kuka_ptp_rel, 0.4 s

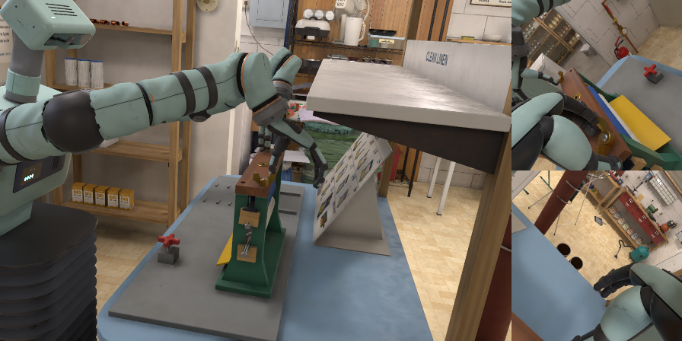R joints 117 43 -74 59 104 -92 71, 709 -110 251, 0 -1 -100, 100 -1 0, 69, tips 14 -1 105, 18 80 105, 3 80 105. L joints 101 42 -37 53 146 -124 -9, 622 131 245, 0 0 -100, 2 100 0, 37, tips 13 -14 105, 17 -64 105, 3 -63 105. Torso joints 154. Base. Camera 745 -881 504, -13 94 -30, 98 16 8

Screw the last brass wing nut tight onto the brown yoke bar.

R: PTP_REL {A1 -2.55, A2 0.42, A3 4.39, A4 -2.16, A5 4.27, A6 5.63, A7 -21.29}
R: GRIP(64.6)
R: SET_thumb({thumb_x -1.0, thumb_y 1.0, thumb_z -0.5})
L: PTP_REL {A1 -0.21, A2 -0.02, A3 0.03, A4 0.09, A5 -0.11, A6 0.12, A7 -0.10}
L: GRIP(36.8)
SET_torso({t1 0.9})
